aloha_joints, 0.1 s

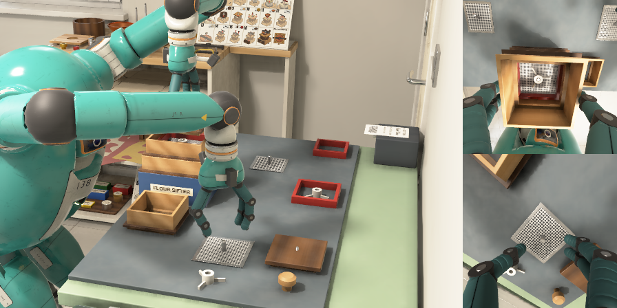R joints 128 75 -96 98 108 -82 2, 535 -247 69, 0 0 -100, 71 71 0, 60, tips 0 -30 145, 12 46 147, -12 47 147. L joints 145 49 -77 106 -56 93 -1, 375 4 214, -1 0 -100, -1 -100 0, 110, tips 0 65 147, 12 -63 147, -12 -63 147. Torso joints 380. Base. Camera 832 -1354 688, -23 90 -38, 97 25 1
[2.530, 0.861, -1.341, 1.842, -0.980, 1.627, -0.019, 0.87, 0.000, 0.065, 0.147, 0.012, -0.063, 0.147, -0.012, -0.063, 0.147, 2.239, 1.312, -1.681, 1.709, 1.877, -1.431, 0.038, 0.48, 0.000, -0.030, 0.145, 0.012, 0.046, 0.147, -0.012, 0.047, 0.147, 0.380, 0.000, 0.000, 0.000]

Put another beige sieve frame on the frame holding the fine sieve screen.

[2.529, 0.873, -1.342, 1.869, -0.995, 1.607, 0.001, 0.76, 0.000, 0.039, 0.149, 0.012, -0.041, 0.149, -0.012, -0.042, 0.149, 2.239, 1.311, -1.681, 1.710, 1.877, -1.432, 0.038, 0.40, 0.000, -0.023, 0.145, 0.012, 0.039, 0.146, -0.012, 0.040, 0.146, 0.380, 0.000, 0.000, 0.000]
